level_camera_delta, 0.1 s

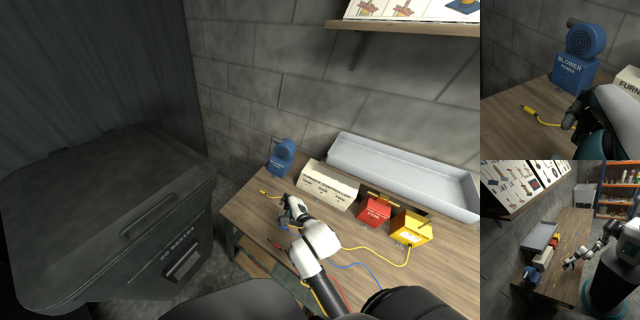R 163 574 334, -36 86 35, 27 -26 93, 18, tips 17 23 107, 17 68 108, 6 44 74, -10 40 66, -22 39 60. Base. Camera 676, 1 68 73, 100 -1 0

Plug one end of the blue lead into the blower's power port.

R515513482490514508497t500503500i500499500m501500500r500499500l501500500 B500500500
